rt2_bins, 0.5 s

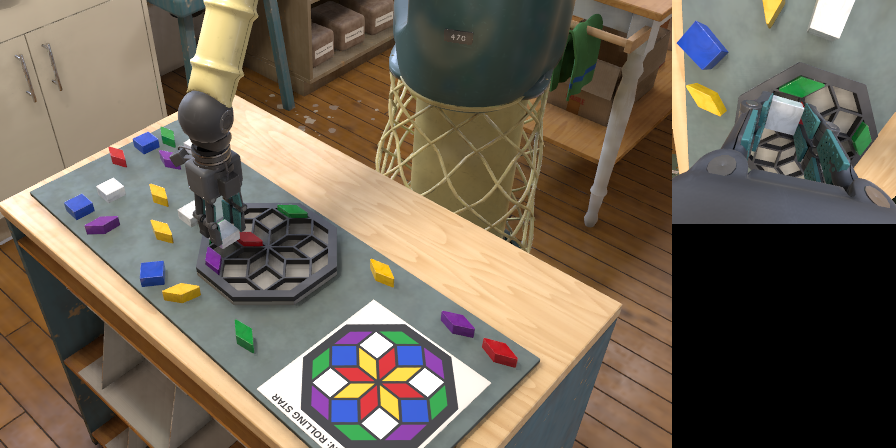R 747 -298 86, -1 0 -100, -90 44 1, 40. Base. Camera 1649 229 987, -71 -25 -66, -32 95 -1

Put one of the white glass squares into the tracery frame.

0 129 129 112 128 128 128 177 128 128 128
